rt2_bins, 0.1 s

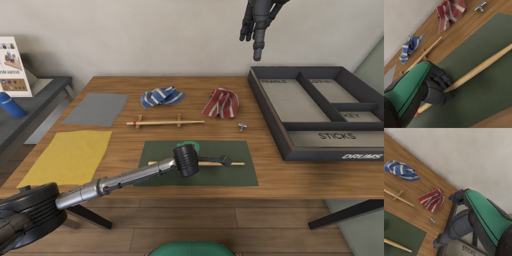R 510 -139 397, 0 0 -100, 100 0 0, 96, tips 15 -12 123, 21 106 124, 4 106 125, -13 107 122, -28 104 102. L 413 -3 17, 0 2 -100, -100 5 0, 10, tips 15 -34 124, 21 -59 125, 4 -59 125, -12 -58 122, -27 -56 109. Base. Head 0 43. Camera 120 0 534, 67 0 -74, 0 -100 0

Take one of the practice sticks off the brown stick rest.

0 128 128 128 128 128 128 0 128 128 128 128 128 128 128 128 128 128 128 128 128 128 128 128 128 128 128 128 128 226 128 128 128 128 126 128 128 126 128 128 126 128 128 128 128 128 128 128 128 128
